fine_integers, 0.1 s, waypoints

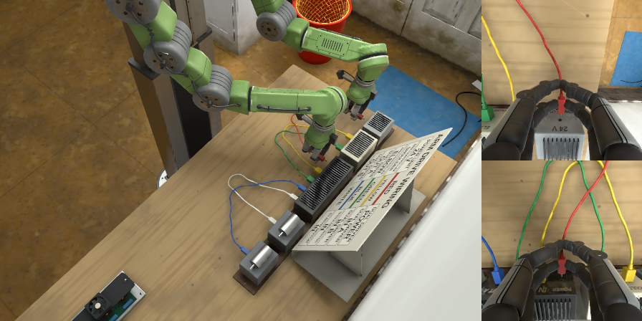R 440 52 54, -4 0 -100, 0 100 0, 0, tips 19 -2 147, 18 7 147, -18 11 146, -18 -11 146. L 441 262 54, -4 0 -100, 1 100 0, 0, tips 18 2 146, 18 -7 148, -18 -11 146, -18 11 146. Base. Camera 786 -649 1240, -36 38 -85, 76 65 -3
43962,5166,5369,-75,-31023,-16,0,1887,-216,14663,1842,654,14710,-1842,1060,14596,-1842,-1125,14561,44124,26219,5374,-138,-31024,-21,0,1803,160,14608,1842,-687,14766,-1842,-1109,14578,-1842,1078,14586,0,0,0

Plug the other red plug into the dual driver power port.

44444,4957,5221,-74,-31080,1,17,1879,3162,12086,1842,-4001,10792,-1842,-3435,11140,-1842,3351,11212,44740,26061,5213,-540,-30858,-8,0,1819,-3140,12208,1842,4085,10663,-1842,3354,11146,-1842,-3351,11154,-5,-42,-2
